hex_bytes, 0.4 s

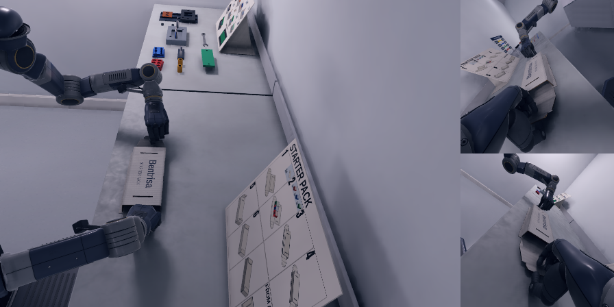R -157 784 636, 2 98 21, 10 -21 97, 5, tips 17 32 107, 18 60 107, 6 44 74, -10 40 66, -21 39 59. L -188 782 1026, 6 98 -21, -25 21 95, 6, tips 17 -31 108, 19 -59 106, 6 -43 74, -10 -40 66, -22 -39 60. Base. Camera 1634, 6 61 79, 99 -10 0

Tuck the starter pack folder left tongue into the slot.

8048057FD800800800F6E7FF8057EF80080C8078008008008008008008008008008028027F97F7809802FAD8057EE7F37FC7F081E800800800800800800800800800800800800
